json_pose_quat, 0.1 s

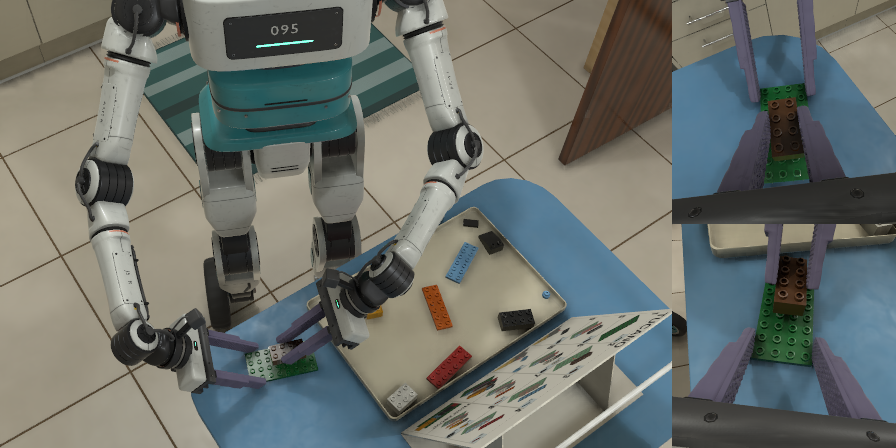R 548 -125 17, -5 73 -68, 100 7 0, 62. L 543 -60 53, 7 -71 -70, -100 -9 0, 30. Base. Camera 1241 -133 1462, -56 12 -82, 18 98 3
{"right": {"position": [0.548, -0.125, 0.017], "rotation": [0.291, -0.626, -0.670, -0.272], "gripper": 0.062}, "left": {"position": [0.543, -0.060, 0.053], "rotation": [0.261, 0.681, -0.620, 0.287], "gripper": 0.030}, "base": [0.000, 0.000, 0.000]}

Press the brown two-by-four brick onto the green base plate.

{"right": {"position": [0.548, -0.125, 0.014], "rotation": [0.290, -0.627, -0.670, -0.272], "gripper": 0.052}, "left": {"position": [0.546, -0.074, 0.046], "rotation": [0.265, 0.675, -0.628, 0.284], "gripper": 0.001}}
